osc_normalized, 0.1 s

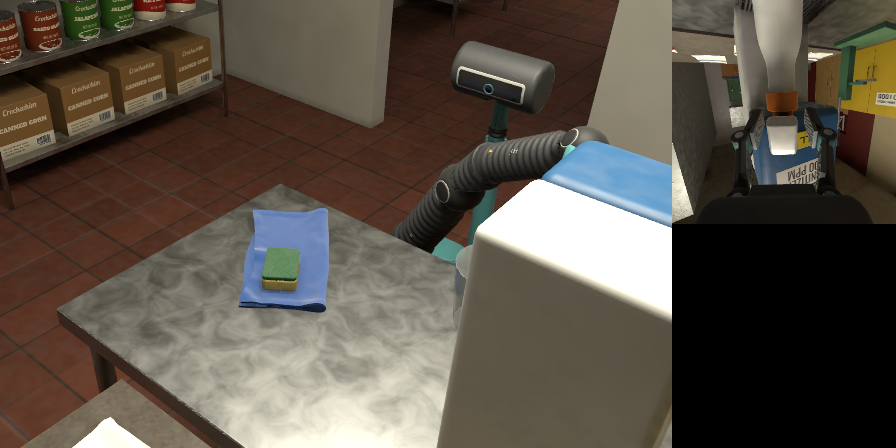R 472 558 1145, 86 41 -32, -43 90 0, 52. Camera 1377 789 1769, -66 -50 -56, -63 78 4

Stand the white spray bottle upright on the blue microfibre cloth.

[0.001, 0.002, -0.001, 0.000, 0.000, 0.000, 0.74]
